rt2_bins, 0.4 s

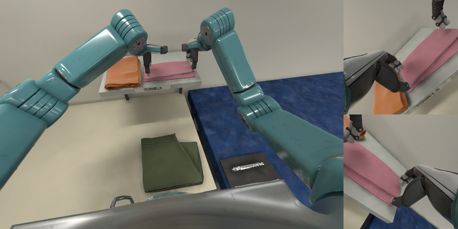R 611 -169 385, 14 0 -99, 99 2 14, 48, tips 15 15 124, 21 78 125, 4 79 125. L 602 23 387, 14 -1 -99, -99 5 -14, 46, tips 16 -16 124, 21 -77 125, 4 -77 125. Base. Head -8 52. Camera 107 -11 681, 61 -8 -79, -14 -99 0

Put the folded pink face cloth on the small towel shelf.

0 133 127 118 129 133 100 123 128 127 128 128 128 128 128 128 128 128 128 128 128 128 128 133 128 128 128 128 128 128 128 128 128 128 128 128 128 128
